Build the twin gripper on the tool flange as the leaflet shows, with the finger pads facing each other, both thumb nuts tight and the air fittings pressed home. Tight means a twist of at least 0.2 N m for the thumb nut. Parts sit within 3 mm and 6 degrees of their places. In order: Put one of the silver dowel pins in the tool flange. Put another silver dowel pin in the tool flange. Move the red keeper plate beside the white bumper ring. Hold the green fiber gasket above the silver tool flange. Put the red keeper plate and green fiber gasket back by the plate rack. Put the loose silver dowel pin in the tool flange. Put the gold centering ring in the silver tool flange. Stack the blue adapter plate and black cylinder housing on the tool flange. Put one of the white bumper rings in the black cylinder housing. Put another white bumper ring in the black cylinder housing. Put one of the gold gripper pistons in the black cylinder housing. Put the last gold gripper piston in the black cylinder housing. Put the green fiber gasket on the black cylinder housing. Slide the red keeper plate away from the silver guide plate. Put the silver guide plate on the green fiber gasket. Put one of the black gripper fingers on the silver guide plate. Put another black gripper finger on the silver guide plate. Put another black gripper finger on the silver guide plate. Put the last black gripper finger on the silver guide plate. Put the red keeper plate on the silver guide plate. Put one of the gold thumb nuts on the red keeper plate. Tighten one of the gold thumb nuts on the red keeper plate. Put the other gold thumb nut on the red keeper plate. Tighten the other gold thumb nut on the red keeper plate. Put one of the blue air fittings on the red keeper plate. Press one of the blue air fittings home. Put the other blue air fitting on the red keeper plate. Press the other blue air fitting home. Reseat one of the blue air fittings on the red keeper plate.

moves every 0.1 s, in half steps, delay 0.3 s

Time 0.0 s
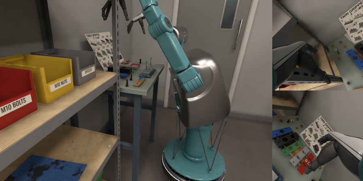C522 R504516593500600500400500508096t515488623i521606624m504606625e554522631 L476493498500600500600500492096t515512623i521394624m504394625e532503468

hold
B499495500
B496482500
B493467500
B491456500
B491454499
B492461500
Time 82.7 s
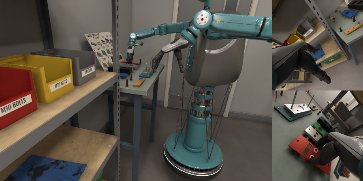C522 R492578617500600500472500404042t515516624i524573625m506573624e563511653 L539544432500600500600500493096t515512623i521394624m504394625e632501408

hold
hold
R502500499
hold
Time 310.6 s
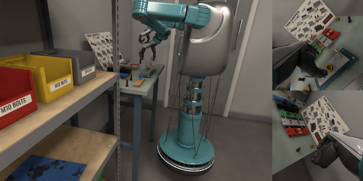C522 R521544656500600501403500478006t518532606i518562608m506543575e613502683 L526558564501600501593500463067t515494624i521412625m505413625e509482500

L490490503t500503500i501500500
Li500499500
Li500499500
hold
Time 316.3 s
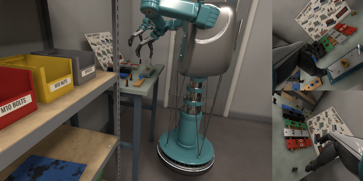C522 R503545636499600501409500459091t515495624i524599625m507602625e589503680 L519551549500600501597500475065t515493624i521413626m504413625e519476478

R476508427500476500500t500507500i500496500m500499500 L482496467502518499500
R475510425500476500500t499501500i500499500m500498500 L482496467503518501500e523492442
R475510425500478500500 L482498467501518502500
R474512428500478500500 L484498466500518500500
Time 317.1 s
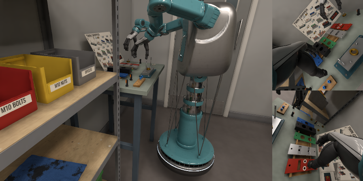C522 R493549605500600501427501431072t515503624i524590625m506591625e565512666 L511550534500600501587501451066t515493624i521413625m504413625e528474453

R475522430501478502500 L482496467500516500500e530512457
R475522430499478503500 L480496467502518499500e530522457
R475526430500478500500 L482498467500518500500e528518462
R476526432500478500500 L484498466500518500500
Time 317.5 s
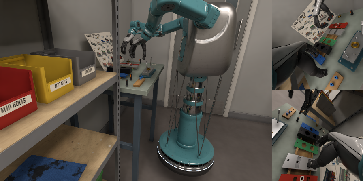C522 R487553589500600501440501420072t515503624i524590625m506591625e554515654 L507550527500600501580501439066t515493624i521413625m504413625e534473444

R478530435500478500500 L484500466500518500500e525510473
R476530436500478500500 L480496467500518500500e525514474
R478534435500478500500e471508425 L482498467500518500500
R479538437500478500500 L483498468500518500500e520512482
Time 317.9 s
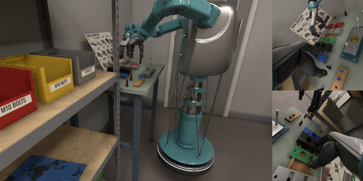C522 R482558574500600501455501411072t515503624i524590625m506591625e546516640 L504549520501600502571501429066t515493624i521413625m504413625e541476436

R482526449499482503500e486494429 L485494474501514502500
R490526465500488500500 L490500480500510500500e510516489
R492508484499494503500e500490467
R500510496 Le503512496
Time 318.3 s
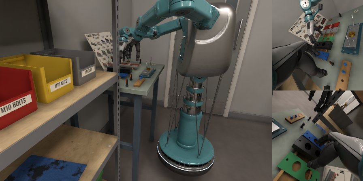C522 R477567558501600501472501404072t515503624i524590625m506591625e539518620 L499549512501600502559501420066t515493624i521413625m504413625e546479431

Re502494499 L498498501
R501504502 Le501508497
hold
hold
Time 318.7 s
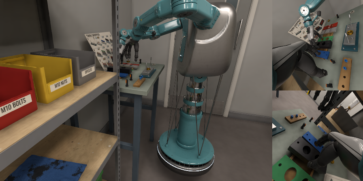C522 R475568555499600501476501403072t515503624i524590625m506591625e538517616 L498548510500600502557502418066t515493624i521413625m504413625e547480430

hold
hold
L503500501
hold
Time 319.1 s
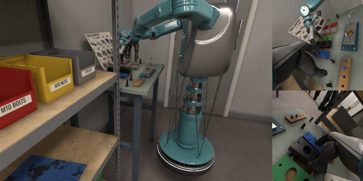C522 R475569555500600501476501403072t515503624i524590625m506591625e538518617 L498548510501600502557501418066t515493624i521413625m504413625e547481430

hold
hold
R498504501t500502500i500499500m500499500
R498510501t500508500i500496500m500496500
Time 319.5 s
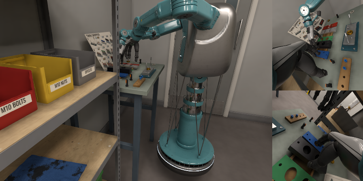C522 R475569555500600501476501403072t515503624i524590625m506591625e538518617 L498548510501600502557501418066t515493624i521413625m504413625e547481430

R497516504t500502500i500499500m500499500
R497518504t500509500i500495500m500495500
R498518501t500497500i500501500m500501500
R498516501m500501500
R500516500i500502500m500502500e504500489
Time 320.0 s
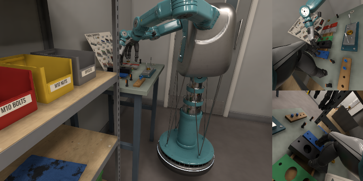C522 R475571556500600501476501403065t515508624i524588625m506589625e538518616 L498548510501600502557501418066t515493624i521413625m504413625e547481430

R500514500
R501512502
R500510500
hold
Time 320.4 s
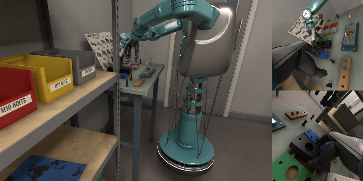C522 R475574556500600501476501403068t515506625i524589625m506589625e539519614 L498548510501600502557501418066t515493624i521413625m504413625e547480430

R500500500 L500500500
hold
hold
R500500500499500498500t500502500i500497500m500497500
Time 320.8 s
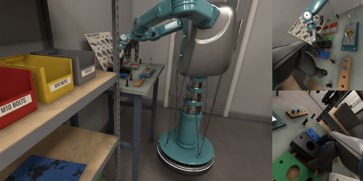C522 R475576556500600501476501403068t515505624i524589625m506589625e539519613 L498548510501600502557501418066t515493624i521413625m504413625e547480430

Rt500505500i500495500m500495500
Rm500495500
Rt500504500i500495500m500495500
Rt500504500i500495500m500495500
Rt500504500i500495500m500495500
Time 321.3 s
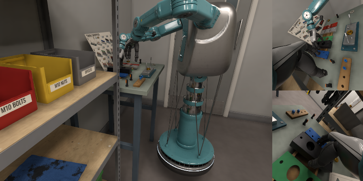C522 R475576556500600501476501403065t515507624i524586625m506587625e539519613 L498548510501600502557501418066t515493624i521413625m504413625e547480430

Rt500504500i500500499m500495500
Rt500504500i500501500m500501500
Rt500505500i500497500m500497499
Rt501516498i499491500m500491498
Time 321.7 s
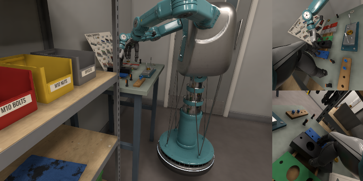C522 R475576556500600500476501403054t515512624i524581625m506581625e539519613 L498548510501600502557501418066t515493624i521413625m504413625e547480430

Rt502526495i499485498m500485496
Rt502527494i499485498m500484496
Rt502529494i499484498m499483496
hold
hold
Rt502529493
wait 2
R500496500
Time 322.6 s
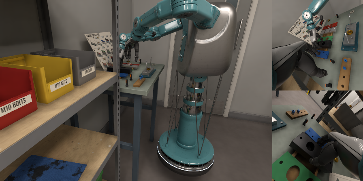C522 R475576556500600501476501403050t515515624i524580625m506580625e539519613 L498548510501600502557501418066t515493624i521413625m504413625e547480430

R500490500
R500484500
R500474500
R499468498
R499464498
R499472498
R500486500
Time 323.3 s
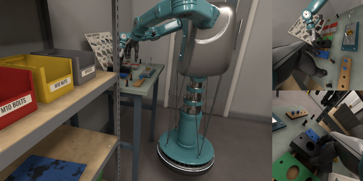C522 R475573556500600501476501403050t515515625i524580626m506579625e539518615 L498548510501600502557501418066t515493624i521413625m504413625e547480430

hold
hold
hold
R505494511500502500500t502528493m500485496 L494500505500506500500t500502500i500498500m500498500
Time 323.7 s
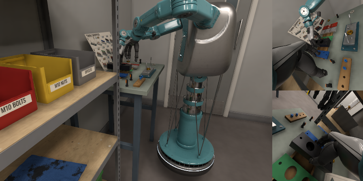C522 R475570556500600501476501403050t515514625i524580626m506579625e539517615 L498548510501600502557501418066t515493624i521413625m504413625e547480430

R510494526t502526495i499486498m500486497 L486502511500510500500
R516494543500504500500t501524495i499487498m500487497 L477506518500514500500
R520492555500506500500t501523496 L472508520500520500500
R521492558500508500500t501522496i499488498m500488497 L470510521500522500500
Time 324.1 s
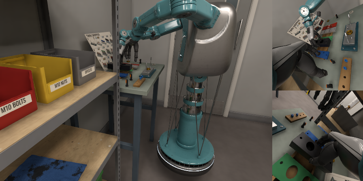C522 R476570559500600501475501403050t515514624i524580626m506580625e539518619 L497549511501600502554501416068t515495624i521412626m504411625e545480431

R521494558500508500500 L469510524501520502500
R521492558500506500500t501522496i499489498e525502561 L469510524501520502500
R523492558500506500500 L471510523498522501500
R521494557500506500500t502521496m499489497 L471512523498522501500
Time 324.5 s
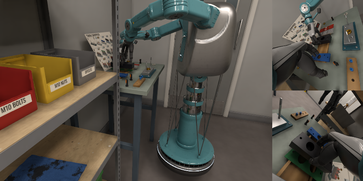C522 R480569571500600501470501405050t515514625i524579625m507579626e544521633 L490551516501600502540502409069t515495624i521411626m504411625e538482437

R521494557500506500500 L471516523501520502500
R521492558500506500500 L471518523501520502500
R521490558500508500500 L474518524501522502500
R521492558500508500500e531492545 L476518525501522502500
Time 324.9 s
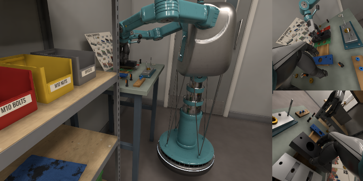C522 R484569582499600501466501406050t515514624i524579625m507579626e549521642 L484553520501600501527501404069t515495624i521411626m504411625e533485443

R521494558500506500500 L475520523500520500500
R521494557500506500500 L475522523500520500500
R522492554501506497500 L479526521501520502500
R492494479500498500500 L500500500500500500500
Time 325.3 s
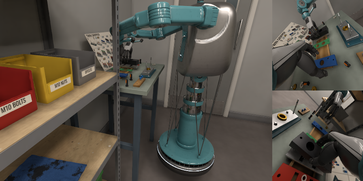C522 R489568596499600501460500408050t516514624i524579625m506579626e558521655 L478558526501600502509502400069t515495624i521411626m504411625e526492454

hold
hold
R501496502
hold
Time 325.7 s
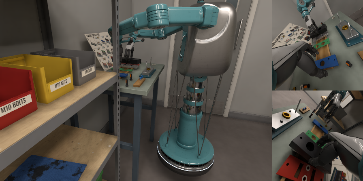C522 R489568597499600500460500408050t516513624i524579625m506579625e559521655 L478558527502600502508502400069t515495624i521411626m504411625e526492454

L501500502500502500500
L503500510500506500500
L504504522500510500500
L504510531501512502500
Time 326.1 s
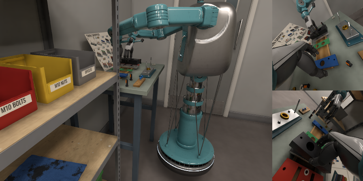C522 R489568597499600501460500408050t516513624i524579625m506579625e559521655 L477558527502600502508502400069t515495624i521411626m504411625e526492454

L502514532501514502500
L498518532498516501500
L494522529498518501500
L489526523498518501500
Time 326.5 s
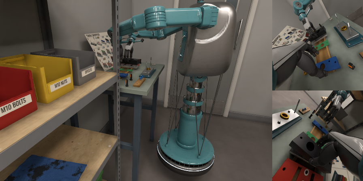C522 R489568597499600501460500408050t516513624i524579625m506579625e559521655 L478559532501600502501502400069t515495624i521411626m504411625e524494458

L484528512500516500500
Rt500521497i499490499m500490498 L478528506501516502500
L479530501499516503500
L479530497499516503500
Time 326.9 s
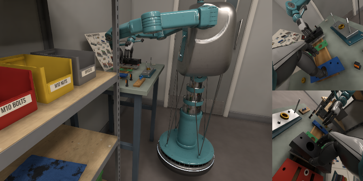C522 R489568597499600501460500408050t516513624i524579625m506579625e559521655 L476565537501600501487501401069t515495624i521411626m504411625e521498467

L480528494498514501500
L484520494498512501500
L489512496
L496506497
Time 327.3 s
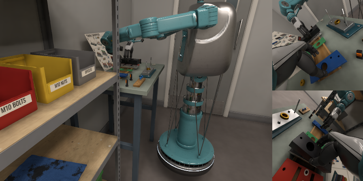C522 R489568597499600501460500408051t515514624i524579625m507579626e559521655 L471571537500600501476501403069t515495624i521411626m504411625e520504477

L499502498500502500500
hold
hold
hold
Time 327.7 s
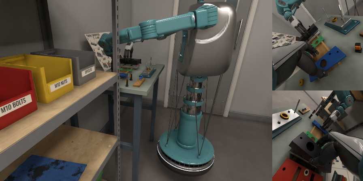C522 R489568597499600501460500408051t515514624i524579625m507579626e559521655 L469574536500600500471500404069t515495624i521411626m504411625e519507484

L502498499
hold
L500504500
L500508500
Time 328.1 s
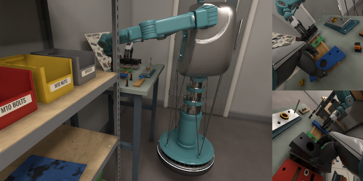C522 R489568597499600501460500408051t515514624i524579625m507579626e559521655 L469574537500600500471500404069t515495624i521411626m504411625e519507485

L503514501
L503518501498498501500
L501520502
L501518502
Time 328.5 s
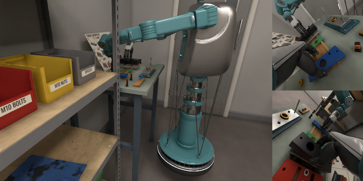C522 R489568597499600501460500408051t515514624i524579625m507579626e559521655 L469575537500600500471500404069t515495624i521411626m504411625e520507485

L503516501
L502514499
L502512499
L502510499
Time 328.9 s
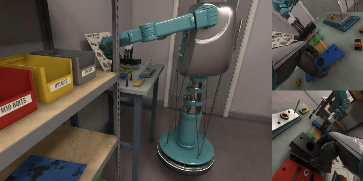C522 R489568597499600501460500408051t515514624i524579625m507579626e559521655 L469579537500600499472499404069t515495624i521411626m504411625e520510487

hold
Rt502521497 L500500500
hold
hold
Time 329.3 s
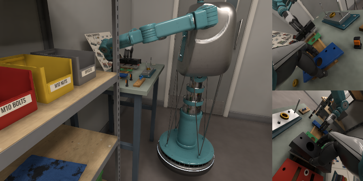C522 R489568597499600501460500408051t515514624i524579625m507579626e559521655 L470581537500600499472499404069t515495624i521411626m504411625e521511488

hold
Lt500498500i500502500m500502500
Lt500495500i500505500m500505500
hold
Lt500495500i500505500m500505500
Lt500496500i500505500m500505500
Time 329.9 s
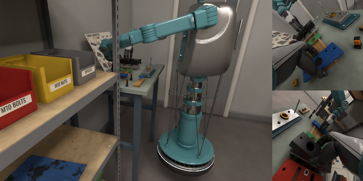C522 R489568597499600501460500408051t516514625i524579625m507579626e559521655 L470581537500600499472499404069t515495624i521411625m504411625e521511489

Lt500496500i500505500m500505500
Lt500496500i500505500m500505500
Lt500496500i500500499m500501500
Lt500495500i500503500m500501500
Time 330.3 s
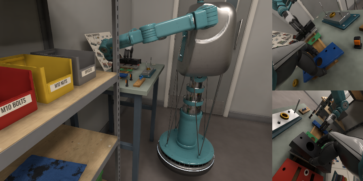C522 R489568597499600501460500408051t516514625i524579625m507579626e559521655 L470581537500600499472499404056t515489624i521418625m504418625e521511489

Lt501488498i500508499m500503499
Lt501482498i499513499m500506499
hold
Lt501481497i499514498m500508499
Li500513498
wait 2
L500496500
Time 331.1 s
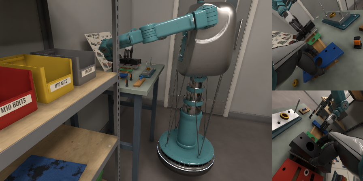C522 R489568597499600501460500408051t516514625i524579625m507579626e559521655 L470581537500600499472499404051t515486624i521421625m504420625e521511489

L500490500
L500482500
L502478499
L502472499e494480483
L500470500
L500480500
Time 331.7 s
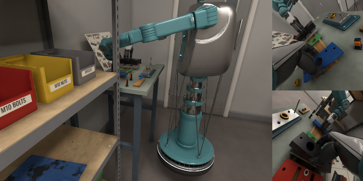C522 R489568597499600501460500408051t516514625i524579625m507579626e559521655 L469579537500600499472499404051t515486624i521421625m504420625e520510488

hold
L500496500
hold
hold
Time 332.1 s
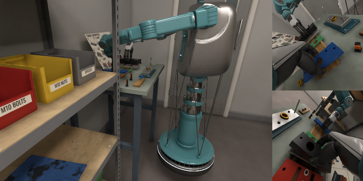C522 R489568597499600501460500408051t516514625i524579625m507579626e559521655 L470575537500600499472499404051t515486624i521421625m504420625e520507485

hold
L504492503
L510484506
L514478511
L519474513
L521470516502496499500
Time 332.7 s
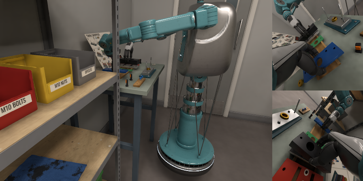C522 R489568597499600501460500408051t516514625i524579625m507579626e559521655 L470574537500600499472499404051t515486624i521421625m504420625e519507484

L521470516502492499500e500474469
L523472516500484500500
L523472516500478500500
L526474517500474500500
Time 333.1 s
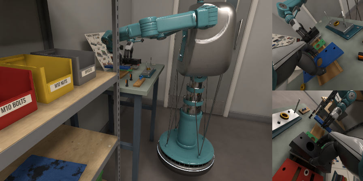C522 R489568597499600501460500408051t516514625i524579625m507579626e559521655 L474569541500600500474500404051t515486624i521421625m504420625e519504479

L526476517500474500500
L526474517502474499500
L527474516502474499500
L527476516500474500500
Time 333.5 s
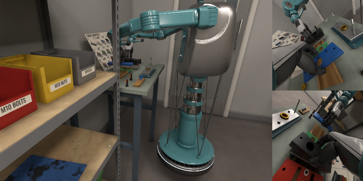C522 R489568597499600501460500408051t516514625i524579625m507579626e559521655 L479563544500600499490499400051t515486624i521421625m504420625e520497471

L528478517500474500500e503452492
L530480517500474500500
L529480515500474500500
L529480515502474499500
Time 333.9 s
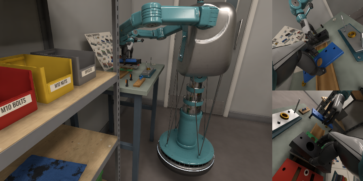C522 R489568597499600501460500408051t516514625i524579625m507579626e559521655 L485558548500600500513500401051t515486624i521421625m504420625e521487466

L530480517502474499500
L532484516500474500500e504460513
L532484516499474498500e503480505
Re500494500 L534484515499474498500e500496500
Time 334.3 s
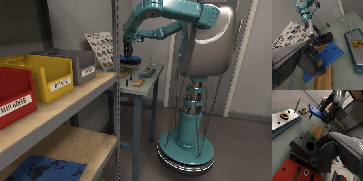C522 R489568597499600501460500408051t516514625i524579625m507579626e559521655 L491555551500600500529500404051t515486624i521421625m504420625e521479467

L532484516500474500500
L534486515500474500500
L536490514500474500500
L532490516500474500500
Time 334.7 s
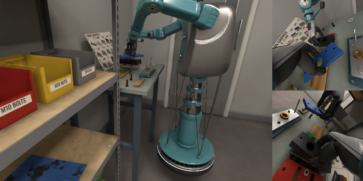C522 R489568597499600501460500408051t516514625i524579625m507579626e558522656 L498552555500600499547499412051t515486624i521421625m504420625e522473469

L534490515500474500500
L536490514500472500500
L536492514502474499500
L536496511502474499500
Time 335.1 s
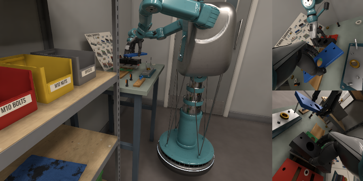C522 R489568597499600501460500408051t516514625i524579625m507579626e559521655 L505550558500600499563499423051t515486624i521421625m504420625e521474471

L536498511500474500500
L536498511500474500500
L538500510500474500500
L537504509498474501500e496502546
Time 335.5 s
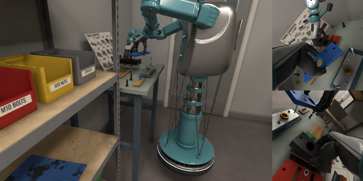C522 R489568597499600501460500408051t516514625i524579625m507579626e559521655 L513549561500600500579500439051t515486624i521421625m504420625e519475478

L537506507498474501500
L536510505500474500500
L535514503500476500500
L526512503500480500500e499508540
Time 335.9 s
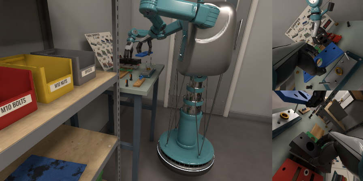C522 R489568597499600501460500408051t516514625i524579625m507579626e559520655 L521549563500600500590500456051t515486624i521421625m504420625e518477487

L521508501500486500500
hold
L504496498500498500500
hold
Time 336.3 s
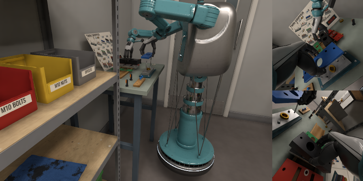C522 R490569597499600501460500408051t516514625i524579625m507579626e559521655 L527553564500600500595500469051t515486624i521421625m504420625e518479494

L500500500
hold
L502500499
L502502499498500501500
